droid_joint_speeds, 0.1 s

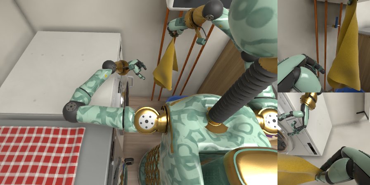R joints 113 4 114 74 79 82 171, 440 64 1059, 49 -16 -86, 30 96 -1, 0, tips 12 34 105, 14 45 106, 5 38 53. L joints 125 90 56 121 116 40 -154, 367 186 896, -9 -70 -71, -99 13 0, 32, tips 12 -9 105, 12 -70 105, 5 -37 62. Torso joints 573. Camera -115 217 1439, 56 -1 -83, 1 -100 2

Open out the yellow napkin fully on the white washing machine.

[-0.61, -0.80, 1.06, -0.30, -1.76, 0.91, 0.15, 1.00, 0.000, 0.000, 0.000, 0.000, 0.000, 0.000, 0.000, 0.000, 0.000, -0.02, 0.01, -0.02, 0.01, -0.02, -0.04, -0.02, 0.60, 0.000, 0.000, 0.000, 0.000, 0.000, 0.000, 0.000, 0.000, 0.000, 0.012]
